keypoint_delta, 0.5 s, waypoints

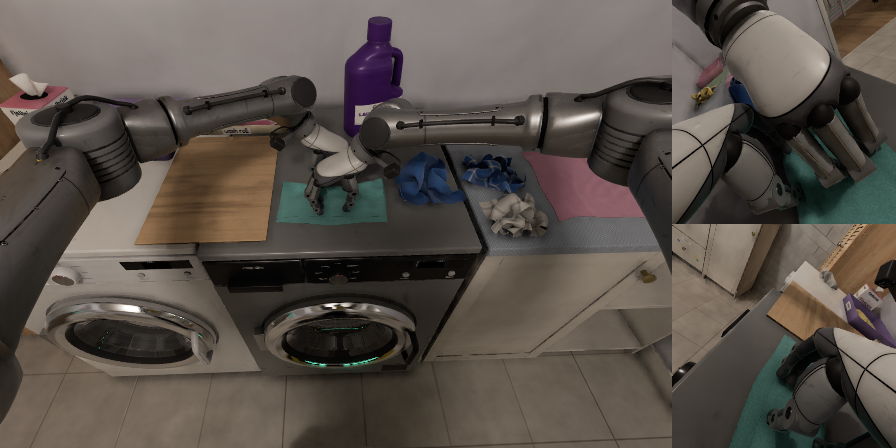R -6 526 506, 0 100 -1, -100 0 0, 41, tips 14 22 134, 25 79 135, 7 80 135, -11 80 131. L -6 527 586, 1 100 -1, -100 1 2, 41, tips 14 -22 134, 25 -79 135, 7 -80 135, -11 -80 132. Base. Head 0 49. Camera 549, 0 76 65, 100 0 0

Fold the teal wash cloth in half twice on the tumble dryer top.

R500511498504501502495501503t500500500r500500500 L500511499504499501495499501t500500500m500500500r500500500 B500500500
